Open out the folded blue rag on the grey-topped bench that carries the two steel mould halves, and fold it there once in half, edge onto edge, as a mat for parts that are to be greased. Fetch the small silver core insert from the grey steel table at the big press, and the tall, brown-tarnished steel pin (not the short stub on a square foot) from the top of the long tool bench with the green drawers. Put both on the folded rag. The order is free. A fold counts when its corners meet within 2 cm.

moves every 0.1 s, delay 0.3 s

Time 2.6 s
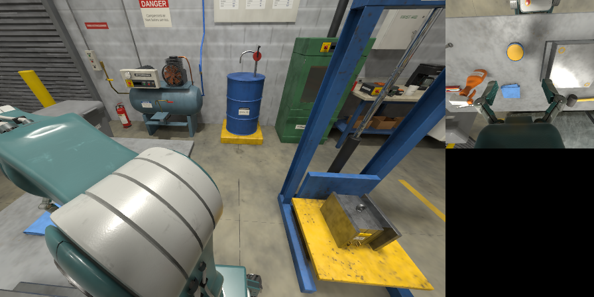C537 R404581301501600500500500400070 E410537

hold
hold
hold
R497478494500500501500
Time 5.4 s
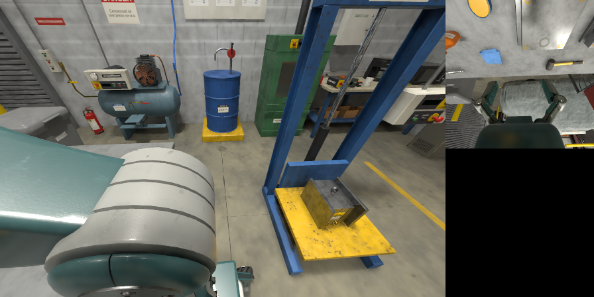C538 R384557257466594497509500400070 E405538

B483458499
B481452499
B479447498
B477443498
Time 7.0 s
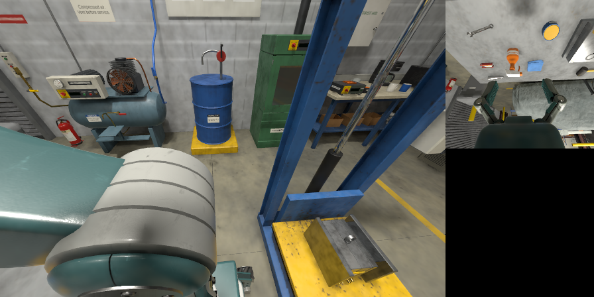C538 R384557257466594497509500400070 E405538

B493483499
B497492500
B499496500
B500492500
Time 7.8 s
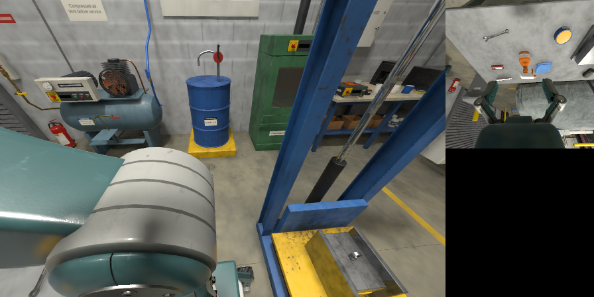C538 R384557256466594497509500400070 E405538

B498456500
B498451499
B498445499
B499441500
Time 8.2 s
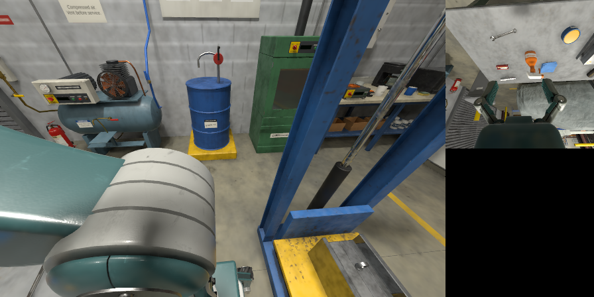C537 R384557258466594497509500400070 E405538

B499436500
B499433500
B498430499
B498428499
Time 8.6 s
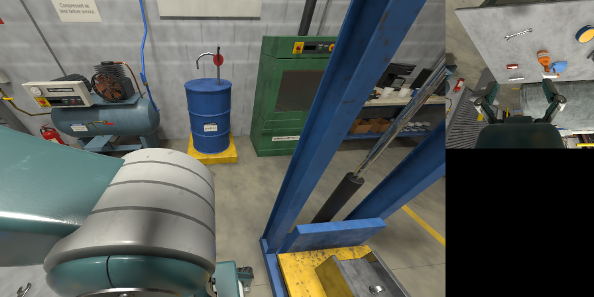C537 R384557258466594497509500400070 E405538

B498427500
B498427500
B498428500
B498429499
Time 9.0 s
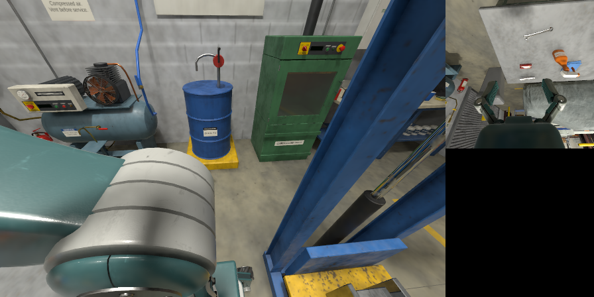C538 R384557257466594497509500400070 E405538

B498431499
B498435500
B499439500
B499443500
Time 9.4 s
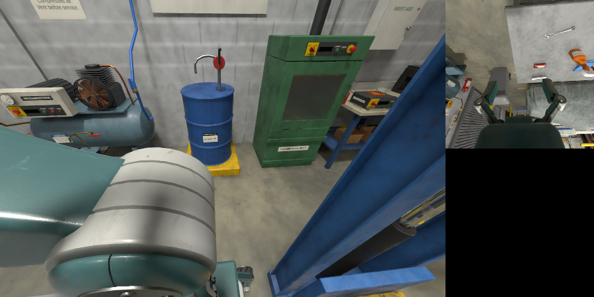C538 R384557257466594497509500400070 E405538

B499448500
B499453500
B499459499
B499466499
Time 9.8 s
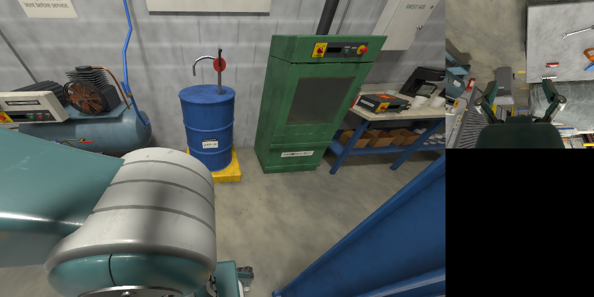C538 R384557257466594497509500400070 E405538

B499474500
B499481500
B500489500
B500495500
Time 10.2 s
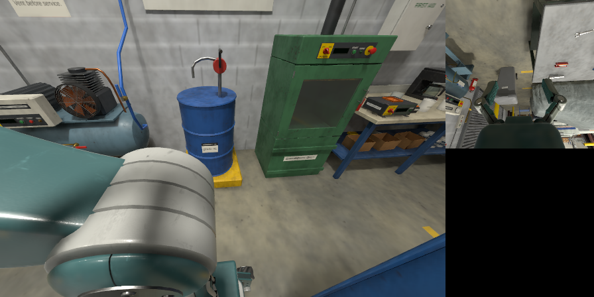C538 R384557257466594497509500400070 E405538

B503496501
B507492502
B512485502
B517478503
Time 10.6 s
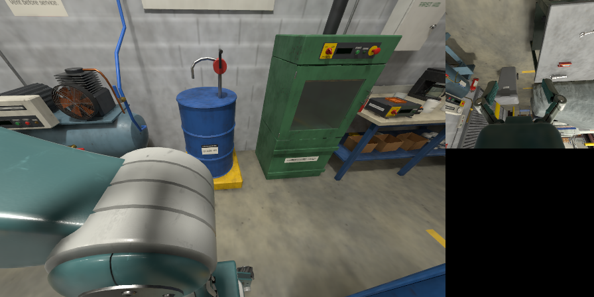C538 R384557256466594497509500400070 E405538

B522473505
B526468506
B529464506
B533461507
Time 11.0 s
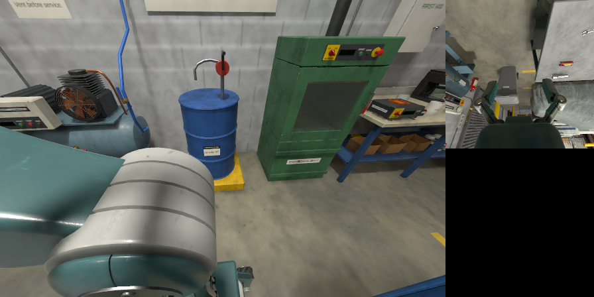C537 R384557257466594497509500400070 E405538

B537457508
B540453509
B542450509
B543447510
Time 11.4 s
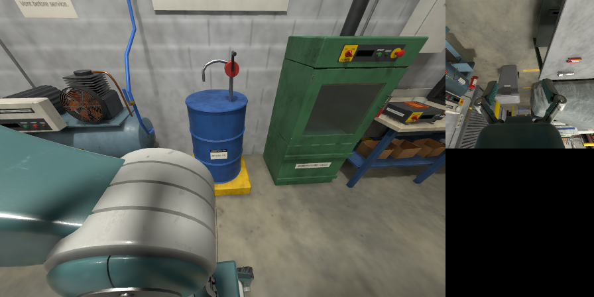C538 R384557258466594497509500400070 E405538

B545446510
B546445510
B547444510
B546444510
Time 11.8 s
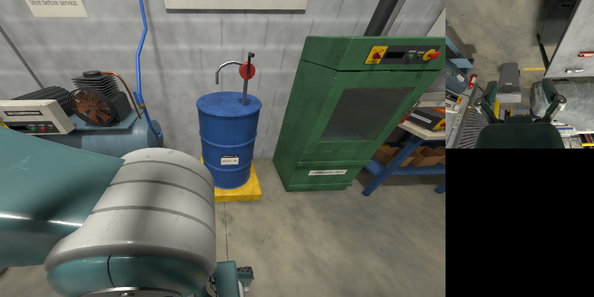C538 R384557257466594497509500400070 E405538

B545445510
B545446510
B543448509
B541451509
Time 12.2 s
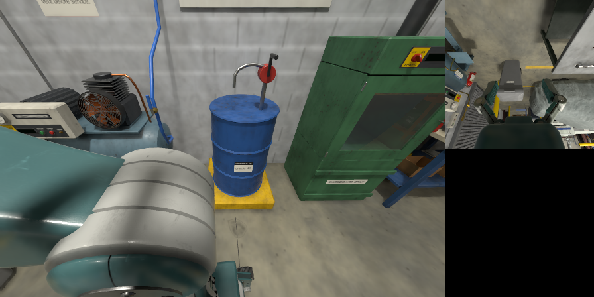C538 R384557257466594497509500400070 E405538

B538454508
B535458507
B531462507
B527467507
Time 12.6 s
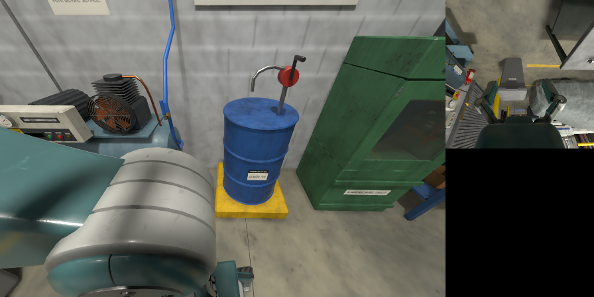C538 R384557257466594497509500400070 E405538

B523472505
B519477504
B515482503
B510488502
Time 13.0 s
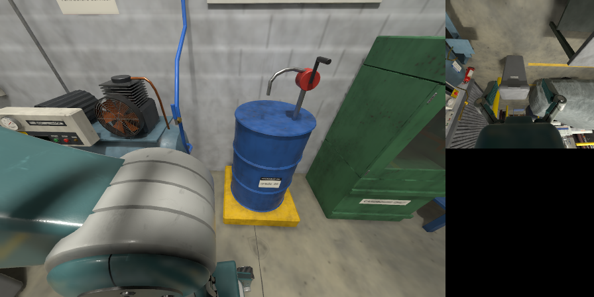C538 R384557257466594497509500400070 E405538

B505494501
B503497502
B505496505
B511491510
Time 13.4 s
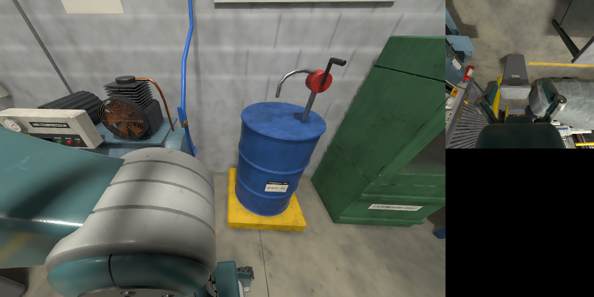C538 R384557256466594497509500400070 E405538

B517486515
B522482520
B527478525
R500499503 B533475530
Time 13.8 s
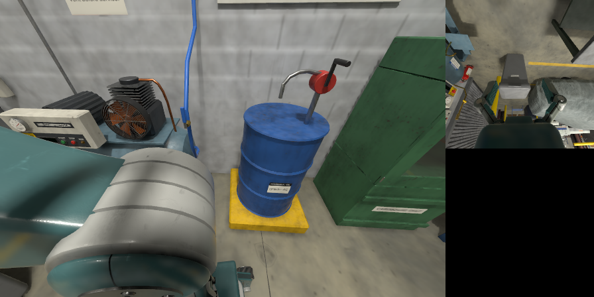C537 R384557257466594497509500400070 E405538

B538472534
B542469538
B545466541
B549464544
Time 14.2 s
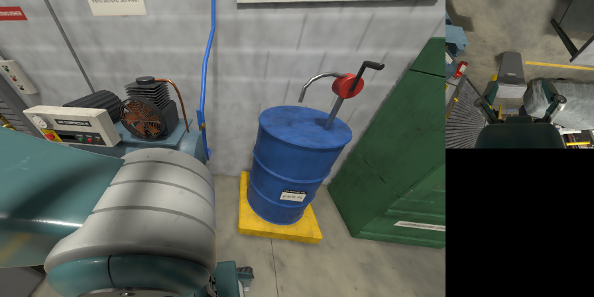C538 R384557257466594497509500400070 E405538

B552462547
B555460549
B557458551
B559457553
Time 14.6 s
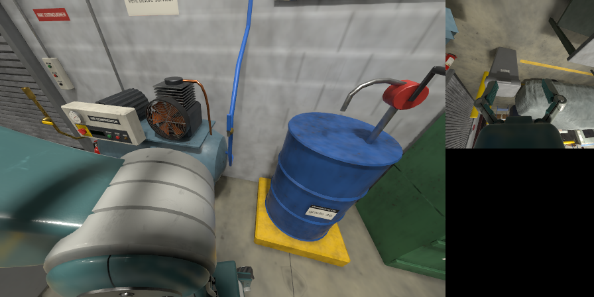C538 R384557257466594497509500400070 E405538

B559457553
B559457553
B559457553
B559457553
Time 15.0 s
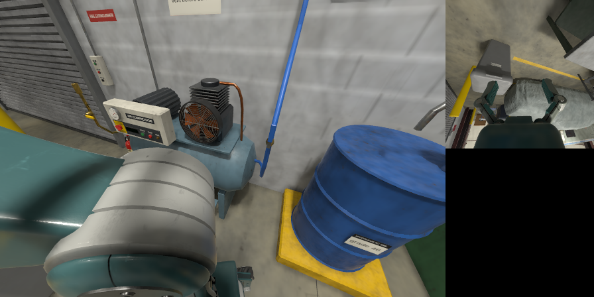C538 R384557257466594497509500400070 E405538

B557458551
B554460549
B552462547
B549464544
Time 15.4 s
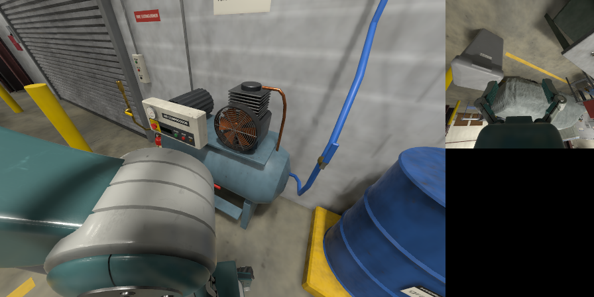C538 R384557257466594497509500400070 E405538

B545466541
B541469538
B537472534
B532476529
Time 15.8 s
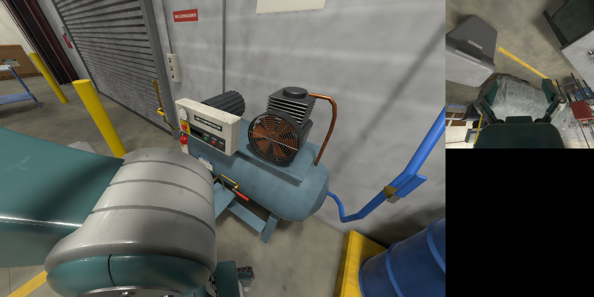C538 R384557257466594497509500400070 E405538

B527479525
B522483520
B516487515
B510492510
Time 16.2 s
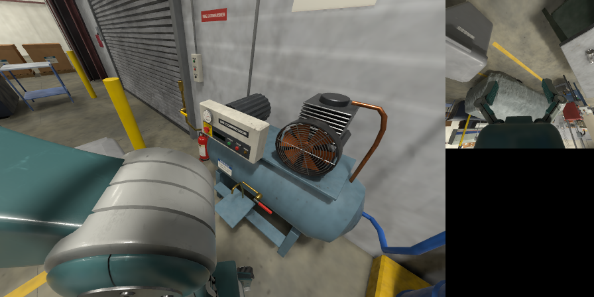C538 R384557257466594497509500400070 E405538

B505496505
hold
hold
hold
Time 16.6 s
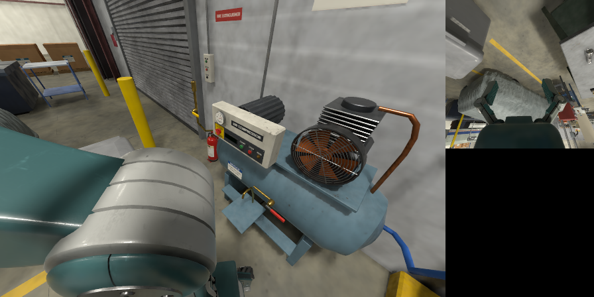C538 R384557257466594497509500400070 E405538

hold
hold
E503501
E518501
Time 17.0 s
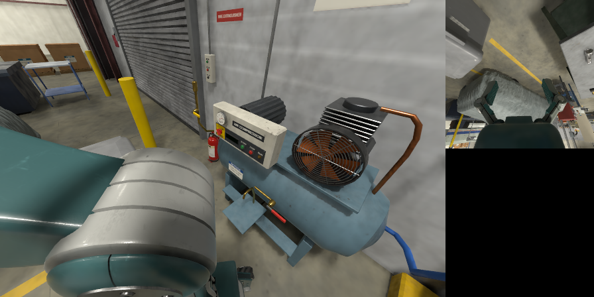C538 R384557257466594497509500400070 E405538

E544502
E575503
E606505
E631506
E650507
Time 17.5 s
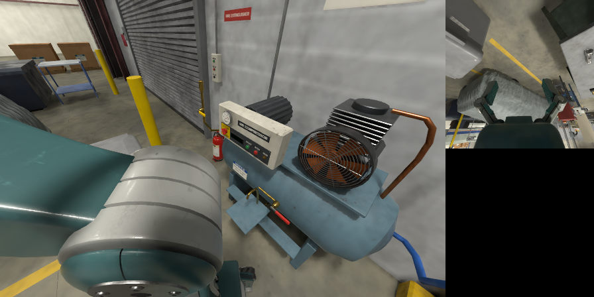C538 R386557265466594499502500400070 E409538

E660508
E661508
E652507
E635506
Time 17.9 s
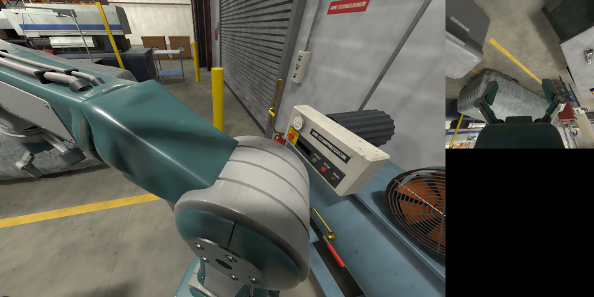C539 R419557317470594516453500412070 E438539

E610505
E579504
E546502
hold
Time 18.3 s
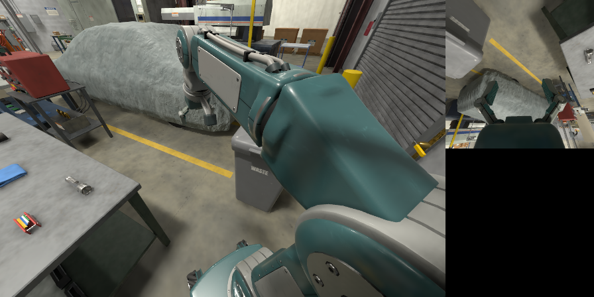C541 R499556350488594532406500465070 E480541

hold
hold
hold
hold
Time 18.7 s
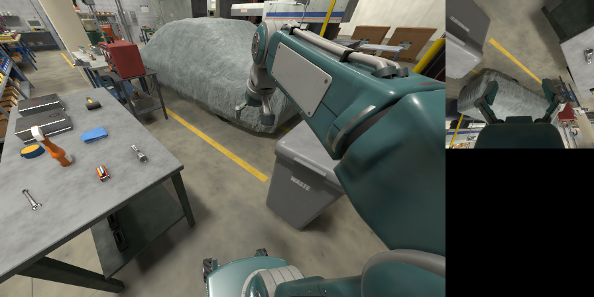C542 R525556348495594534401500486070 E492542

hold
B501499501
B506495503
B516487507
B527477513
B537469517
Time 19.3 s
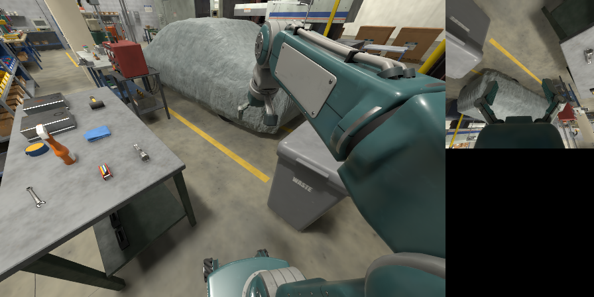C542 R525556348495594534401500486070 E492542

B543464520
B547461522
B548461523
B547463522
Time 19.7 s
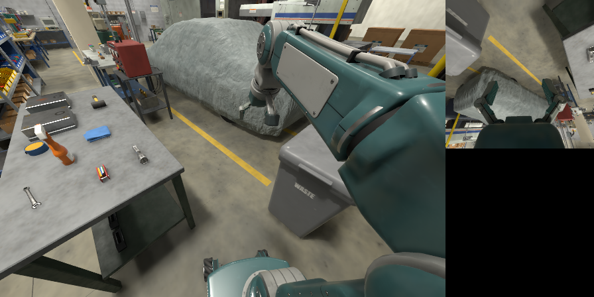C542 R526555348495594534401500486070 E492542

B542467520
B534472516
B525479512
B515488507
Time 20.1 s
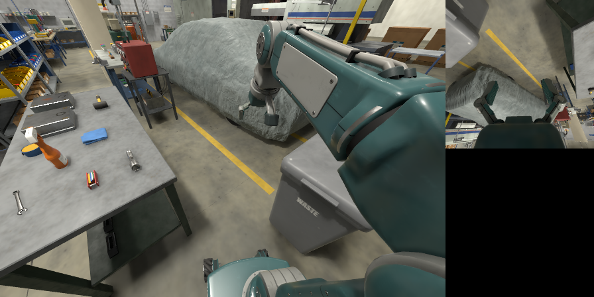C542 R526556348495594534401500486070 E492542

hold
B503500500
B508501500
B514500500
